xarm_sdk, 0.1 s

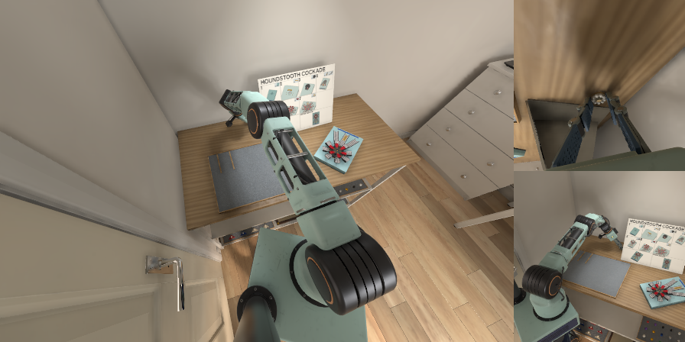R 712 344 27, 49 -20 -85, 38 92 0, 32. Base. Camera -14 150 731, 50 11 -86, 22 -98 0
arm.set_servo_cartesian([711.5, 344.2, 26.5, -179.9, 31.9, 157.4])
arm.set_gripper_position(195)
base.move(0.0, 0.0, 0.0)

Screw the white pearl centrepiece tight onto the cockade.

arm.set_servo_cartesian([711.5, 344.2, 29.5, -179.9, 31.9, 157.5])
arm.set_gripper_position(0)
base.move(-0.1, -0.2, 0.0)
